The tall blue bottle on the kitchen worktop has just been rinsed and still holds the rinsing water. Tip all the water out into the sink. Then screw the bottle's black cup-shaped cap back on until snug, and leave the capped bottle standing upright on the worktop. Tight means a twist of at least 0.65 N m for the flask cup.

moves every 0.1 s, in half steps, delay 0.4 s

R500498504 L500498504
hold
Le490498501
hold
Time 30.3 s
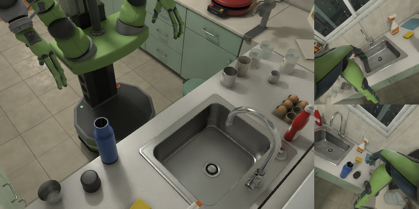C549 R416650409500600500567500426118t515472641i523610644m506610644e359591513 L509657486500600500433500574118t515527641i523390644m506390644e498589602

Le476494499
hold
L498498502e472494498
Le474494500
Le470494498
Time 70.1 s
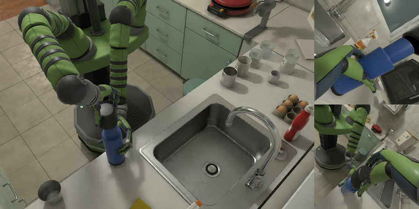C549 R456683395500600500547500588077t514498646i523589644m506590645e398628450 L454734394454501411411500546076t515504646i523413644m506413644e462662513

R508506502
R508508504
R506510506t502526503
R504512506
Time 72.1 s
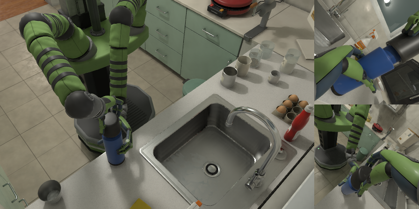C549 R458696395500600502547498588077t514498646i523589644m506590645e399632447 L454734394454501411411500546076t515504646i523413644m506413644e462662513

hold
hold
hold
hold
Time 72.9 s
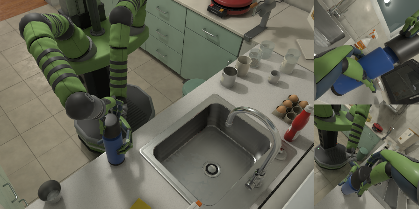C549 R458697395500600502547498588077t514498646i523589644m506590645e399632447 L454734394454501411411500546076t515504646i523413644m506413644e462662513

R500504504
R498504502
hold
hold
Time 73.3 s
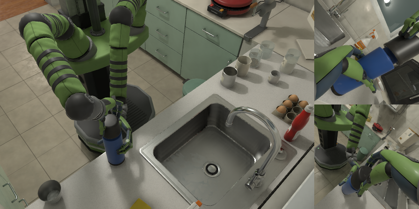C549 R458698395500600502547498588077t514498646i523589644m506590645e399632447 L454734394454501411411500546076t515504646i523413644m506413644e462662513

hold
hold
hold
hold
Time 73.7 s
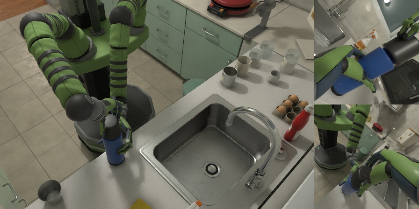C549 R458699395500600502547498588077t514498646i523589644m506590645e399632447 L454734394454501411411500546076t515504646i523413644m506413644e462662513

hold
R500500504500508502500
R500500504500516502500i497474497m500488499
R498500506500530500500
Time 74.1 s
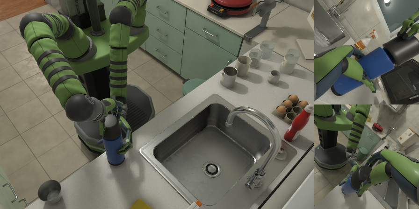C549 R458699395500600503547498588077t514498646i523589644m506590645e399632447 L454734394453501411411500547076t515504646i523413644m506413644e462662513

R496500506498540500500
R496500508498552500500
R498500508498558500500
R498502508500558500500
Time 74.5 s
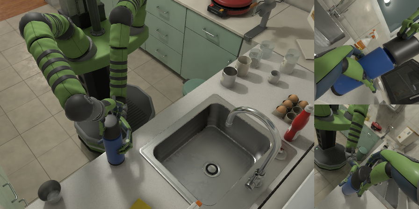C549 R458699395499600503553498585077t514498646i522589645m506590645e398631448 L454734394453501412412500547076t515504646i523413644m506413644e462662513

R496502506500554500500
R496502506500538500500
hold
hold
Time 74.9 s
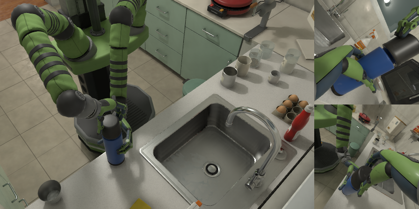C549 R457699395500600503575498567077t514498646i522589645m506590645e392624452 L454734394453501412412500547076t515504646i523413644m506413644e462662513

hold
hold
hold
Lm500514498
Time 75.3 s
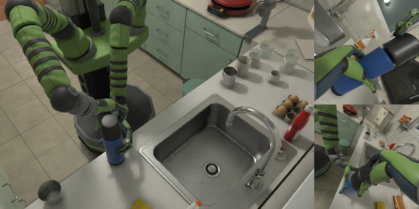C549 R457699396501600503584498554077t514498646i522589645m506590645e389621455 L454734394453501412412500547076t515504646i523413644m506413644e462663513

hold
hold
R502502504498506502500
R502502506498512502500
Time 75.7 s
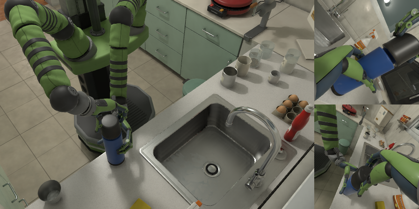C549 R457699396501600503584498553077t514498646i522589645m506590645e389621455 L454734394453501412412500547076t515504646i523413644m506413644e462663513

R502502506498526502500
R500502508500536500500
R498502508500546500500
R498502508500550500500
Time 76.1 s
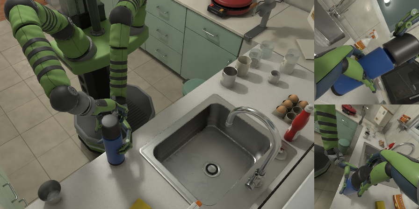C549 R457699396501600503586498552077t514498646i522589645m506590645e388620455 L454734394453501412412500547075t515504646i523413644m506413645e462662513

R498502508500552500500
R499502510498552502500
R501502510498554502500
R501502510498554502500
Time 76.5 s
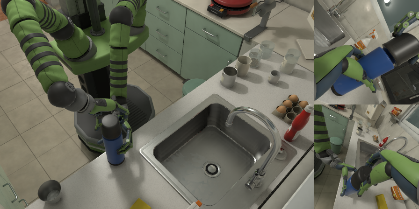C549 R457699396501600503595498532077t514498646i522589645m506590645e385616459 L454734394453501412412500547075t515504646i523413644m506413645e463662513

R500502508500554500500
R500502508500554500500
R501502510500554500500
R503502510500554502500
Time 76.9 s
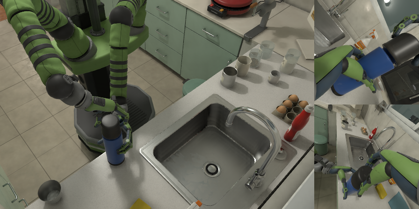C549 R457699397502600502600498504077t514498646i522589645m506590645e383610466 L454734395453501412412500547075t515504646i523413644m506413645e463662513

R503502510500552502500
R503502510500552502500
R503502510500554500500
R503502510500554500500
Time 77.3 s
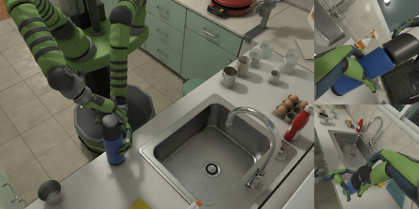C549 R457699397503600501597498475077t514498646i522589645m506590645e381605471 L454734394453501412412500547075t515504646i523413644m506413645e463662513

R505502510500554502500
R505502510500552502500
R507502510500552502500
R505502510500552502500
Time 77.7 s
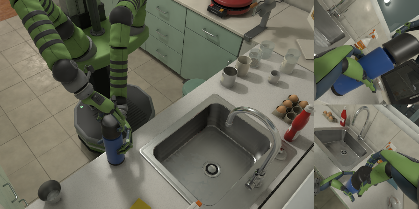C549 R457699398503600501586498449077t514498646i522589645m506590645e382601477 L454734394453501412412500547075t515504646i523413644m506413645e463662513

R507502510502554502500
R507502510502554502500
R506502508502554502500
R504504508500554504500e616492561
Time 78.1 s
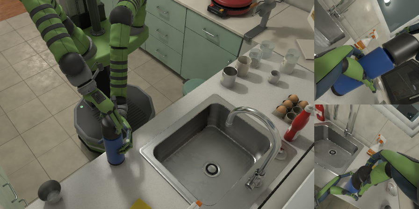C549 R458699398503600500568497427077t514498646i522589645m505590645e388598483 L454734394453501412412500547075t515504646i523413644m506413645e463662513

R504504508500554504500e624498563
R504502508502554504500e628506565
R506502508502552504500e622514559
R506502508502550502500
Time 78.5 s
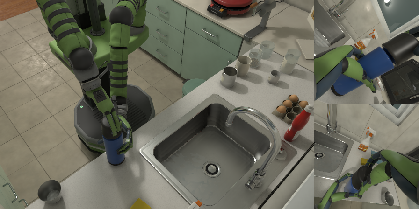C549 R459699398504600499544497410077t513498646i522589645m505590645e400595491 L454734394453501412412500547075t515504646i523413644m506413645e463662513

R506502508502540502500 Lt500475503i499527496
R504502508502530502500
R502502506502518502500
hold
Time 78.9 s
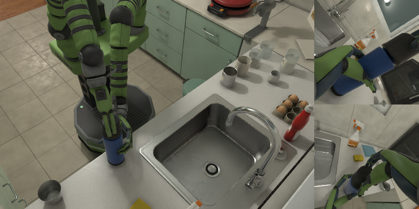C549 R459699398503600498517497402077t513498646i522589645m505590645e419596501 L454734394453501412412500547075t515504646i523413644m506413645e463662513

hold
hold
hold
hold
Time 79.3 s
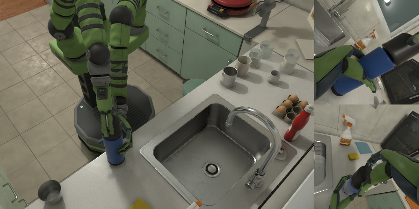C549 R459699398502600497504497400077t513498646i522589645m505590645e427598505 L454734395453501412412499547075t515503646i523413645m506413645e463662513

hold
hold
hold
R502502506504506500500
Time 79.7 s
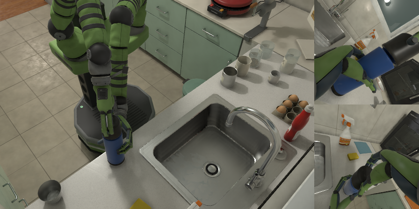C549 R459699398502600497504497400077t513498646i522589645m505590645e427598505 L454734394453501412412499547075t515503646i523413645m506413645e463662513

R502502506504512500500
R504502506504524500500
R506502506504536502500
R508502506502546502500
